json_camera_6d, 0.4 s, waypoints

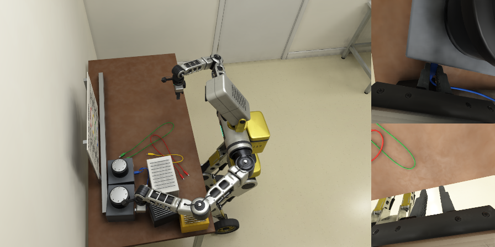R -49 -175 1991, -4 58 81, -18 -80 57, 27. L -242 454 1693, -18 59 79, -6 -81 58, 14. Base. Camera 1704, 5 -58 -81
{"right": {"position": [-0.049, -0.175, 1.991], "rotation": [-0.984, 0.119, -0.134, -0.175, -0.803, 0.570], "gripper": 0.027}, "left": {"position": [-0.242, 0.454, 1.693], "rotation": [-0.982, -0.054, -0.183, -0.064, -0.809, 0.585], "gripper": 0.014}, "base": [0.000, 0.000, 0.000]}

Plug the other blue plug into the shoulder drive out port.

{"right": {"position": [-0.050, -0.175, 1.991], "rotation": [-0.984, 0.119, -0.134, -0.175, -0.803, 0.570], "gripper": 0.027}, "left": {"position": [-0.246, 0.454, 1.692], "rotation": [-0.980, -0.050, -0.193, -0.073, -0.809, 0.583], "gripper": 0.000}, "base": [0.000, 0.000, -0.001]}
